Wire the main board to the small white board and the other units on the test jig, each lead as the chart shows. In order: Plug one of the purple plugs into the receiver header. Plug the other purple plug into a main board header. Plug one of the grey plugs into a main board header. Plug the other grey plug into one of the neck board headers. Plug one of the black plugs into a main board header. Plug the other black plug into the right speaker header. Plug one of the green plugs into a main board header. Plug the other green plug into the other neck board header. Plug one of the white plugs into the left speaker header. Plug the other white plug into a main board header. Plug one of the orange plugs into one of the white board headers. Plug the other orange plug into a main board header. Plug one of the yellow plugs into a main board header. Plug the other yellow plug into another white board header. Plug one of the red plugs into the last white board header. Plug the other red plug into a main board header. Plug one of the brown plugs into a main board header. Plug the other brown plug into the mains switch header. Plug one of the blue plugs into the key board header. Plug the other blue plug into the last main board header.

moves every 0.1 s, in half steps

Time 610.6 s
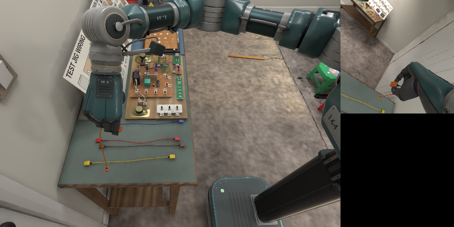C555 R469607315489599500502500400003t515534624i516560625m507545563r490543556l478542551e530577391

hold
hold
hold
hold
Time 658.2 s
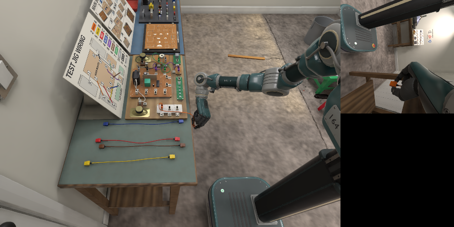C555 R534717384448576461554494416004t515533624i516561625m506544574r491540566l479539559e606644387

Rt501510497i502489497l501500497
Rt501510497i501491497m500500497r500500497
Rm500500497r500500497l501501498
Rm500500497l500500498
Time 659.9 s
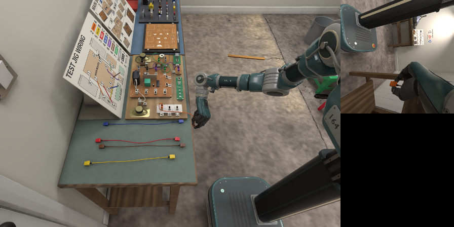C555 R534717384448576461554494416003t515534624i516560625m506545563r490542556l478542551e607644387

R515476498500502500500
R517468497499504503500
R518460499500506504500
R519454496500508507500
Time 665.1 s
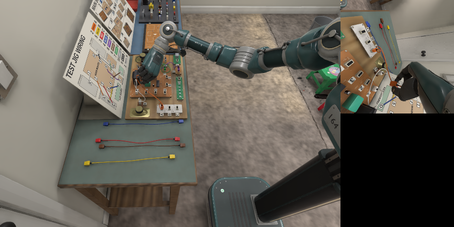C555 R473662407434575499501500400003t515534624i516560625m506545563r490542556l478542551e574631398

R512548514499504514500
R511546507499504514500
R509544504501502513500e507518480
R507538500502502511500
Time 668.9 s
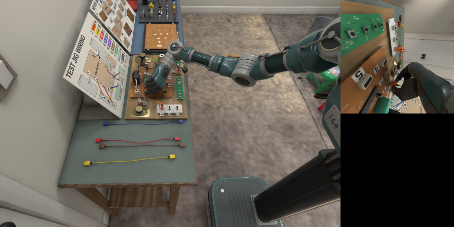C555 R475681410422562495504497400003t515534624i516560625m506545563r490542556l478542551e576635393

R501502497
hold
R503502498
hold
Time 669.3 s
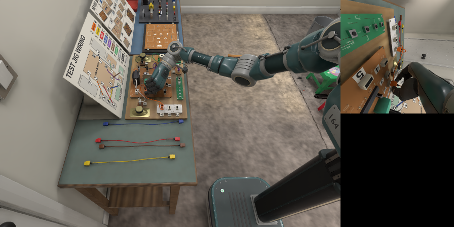C555 R476681410422562495504497400003t515535624i516560625m506545563r490542556l478542551e576635393

R502502499
R502504499
R502498499
hold
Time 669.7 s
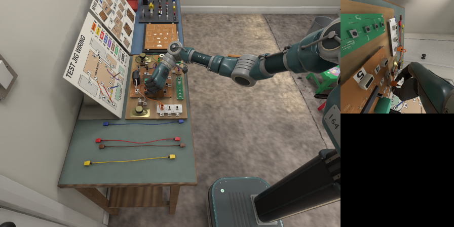C555 R475681410422562495504497400003t515535624i516560625m506545563r490542556l478542551e576635393

hold
hold
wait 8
Rt503515495i503484494
hold
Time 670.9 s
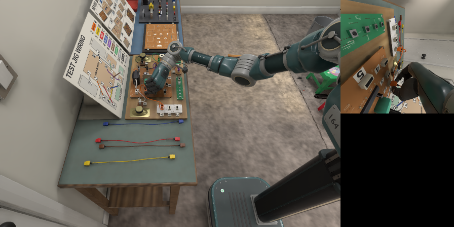C555 R475681410422562495504497400003t515535624i516560625m506545563r490542556l478542551e576635393

hold
hold
R503500498498502501500
R503502498496502500500
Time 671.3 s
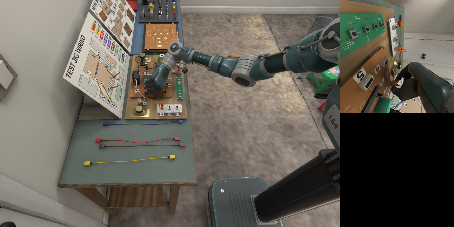C555 R476681410422562495503496400003t516535624i516560625m506545563r490542556l478542551e576635393

hold
R502504499497500499500
R502504499497502499500
R503504498497502499500
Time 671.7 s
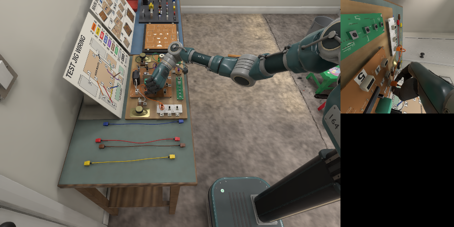C555 R475682410422562494502494400003t515535624i516560625m506545563r490542556l478542551e575635393

R503506498497502499500
R503506498497502499500
R503508498497500499500
R505508497
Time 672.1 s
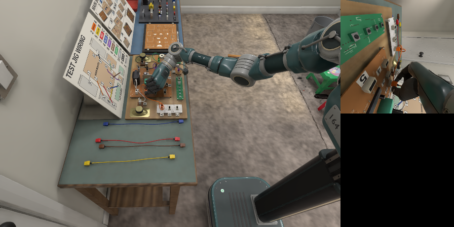C555 R476682410422562493502491400003t515535624i516560625m506545563r490542556l478542551e575635393

R504508495499500498500
R504508495
R505510497
R505510497499500498500
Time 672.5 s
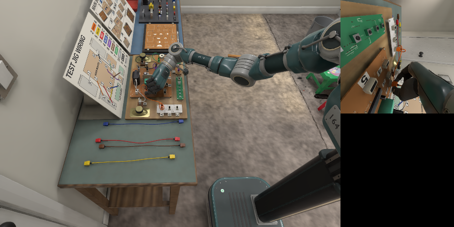C555 R476682410422562493501491400003t514535624i516560625m506545563r490542556l478542551e575635393

R503510498
R503512498499500498500
R505512497
R504510495500500500500
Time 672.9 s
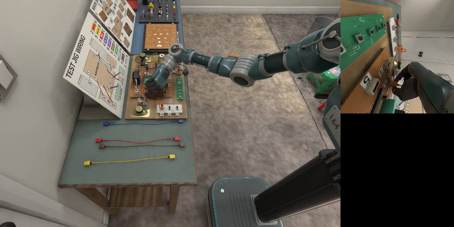C555 R476683410422562493501490401003t514535624i516560625m506545563r490542556l478542551e574635393

Rt506515495
hold
hold
R505508497499500498500
hold
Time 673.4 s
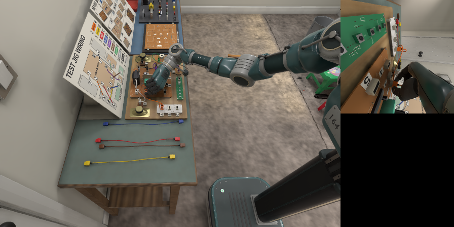C555 R476683410421561493501489401003t514535624i516560625m506545563r490542556l478542551e574635393

hold
hold
R505506497503500498500
R504504495503498498500
R504504495504498500500
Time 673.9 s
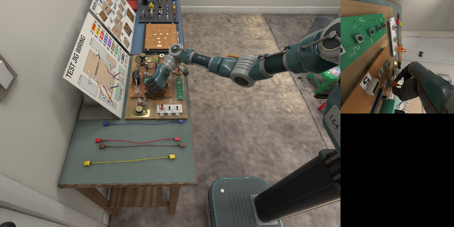C555 R476683410421562493501490400003t514535624i516560625m506545563r490542556l478542551e575635393

R504504495506498499500
R504502495
R502502496504498500500
R502500496504496500500
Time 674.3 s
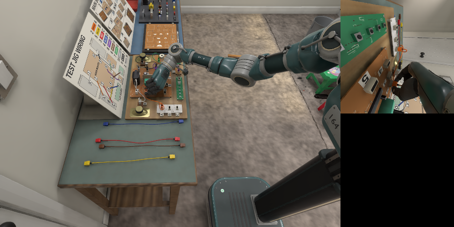C555 R476683410422562494502494400003t515535624i516560625m506545563r490542556l478542551e575635393

R502500496504496500500
R502500496
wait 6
R503498498
R503496498
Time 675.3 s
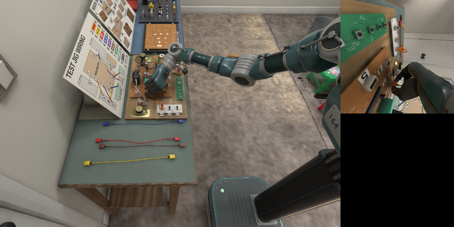C555 R476683410422562494504495400003t516535624i516560625m506545563r490542556l478542551e575635393

hold
R503496498
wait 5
Rt502508498i501492498
Rt499500500i500499500
Rt500499500i500501500
Rt500499500i500501500
Rt501499500i500502500
hold
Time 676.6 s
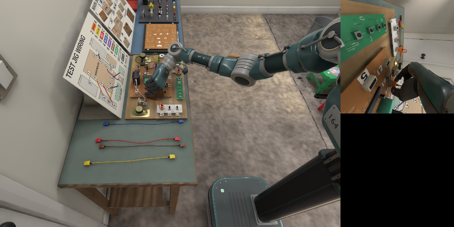C555 R476682410422562494504495400007t516532624i516563626m506545563r490542556l478542551e576635393

hold
Rt500499500i500499500m500500501
Rt499498500i499500500m500501503r500498503l500500503
Rt499498500m500499506r500498506l501498505
Rt499498500i499501500m500497506l500499503
Rm500499506l500498504
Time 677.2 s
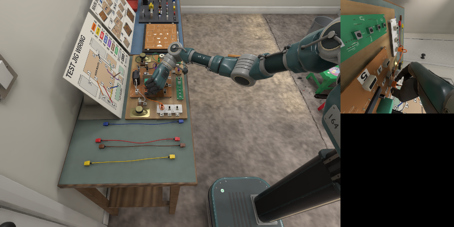C555 R476682410422562494504495400009t516530624i515564626m506544569r490540561l479540555e576635393

Rm500500505r500500502l500499504
R505494497t500499500i500501500r500500502l501499503
R510486497m500500502r500500502
R518474499502500499500m500500501r500500502l500500501
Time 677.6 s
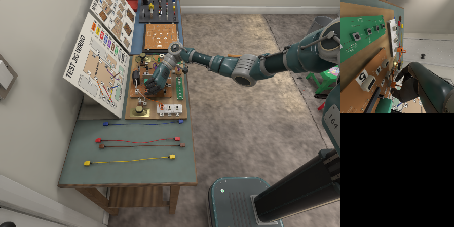C555 R476681410422562494504496400010t515529624i515565626m506543573r490540564l479539559e577636393

R527466498501500495500r500500502l500500501
R533458497502502492500
R538450494501502490500e538504510
R543446491504500486500
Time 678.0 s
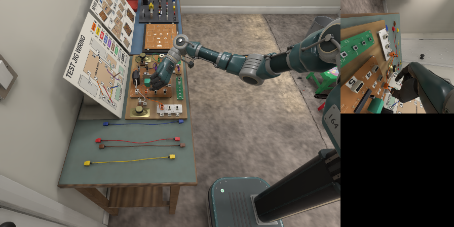C555 R482674410425566496503497400011t515529624i515565626m506543574r490540566l479539560e585637396

R546446487504500484500
R543450482504500479500
R539458475503502477500
R536462466502500476500
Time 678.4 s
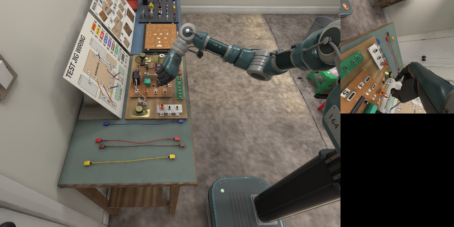C555 R493662407436577499501500400011t515529624i515565626m506543574r490540566l479539560e593635400

R530468452501500474500e505492509
R528472445500500472500
R526478437500500472500
R525480435500500472500
